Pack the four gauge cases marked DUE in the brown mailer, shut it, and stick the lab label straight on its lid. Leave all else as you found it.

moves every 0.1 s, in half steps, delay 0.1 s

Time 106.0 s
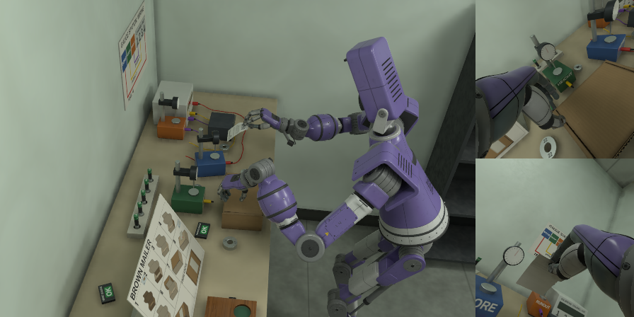C538 R525806690409541509459409501000t515541623i520551626m505552624r488547620e647814715 L513817595505599513593500463034t515480624i521431626m504430625r488430622e574813534

R509500381504496497500e462528465 Lt500496500i500506500m500505500r500506500
R506506379503498495500e454536451 Lt500496500i500506500m500505500r500506500
R502508377503498495500m500495497e450540438 Lt500496500i500506500m500505500r500506499
R501508375503498495500e448540429 Lt500496500i500505500m500505500r500505499
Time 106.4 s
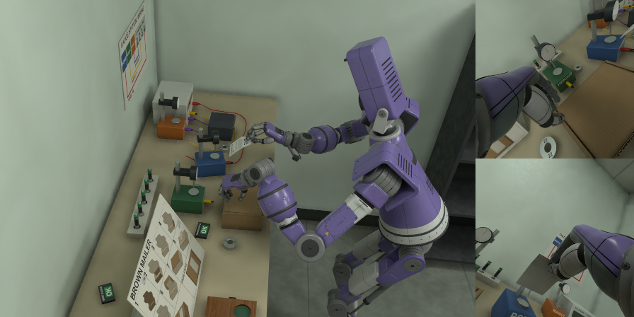C538 R527805667409542508458409498000t515541623i520551625m505552624r488547620e639821707 L513817595505599513593500463024t515475624i521438626m504435625r488437622e574812534

R501506375501498494500e448538421 Lt499496500m500505500
R502508382501498494500e454534419 Lt499495500m500504500
R501506395502498497500e462526421 Lt500495500m500503500
R501506411e470520431 Lt500495500
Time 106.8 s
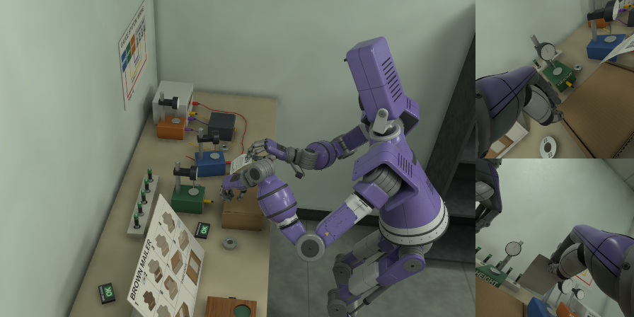C538 R527807638412546508454411496000t515541623i520551625m505552624r488547620e629829691 L513817594505599513593500463012t515470624i521443626m504442625r488443621e574813534

R499504433 Lt500495500
R499502465 Lt500498499i500502499
R500500488 Lt501494498i499504498m500502499
Lt500499500i500501500m500501500
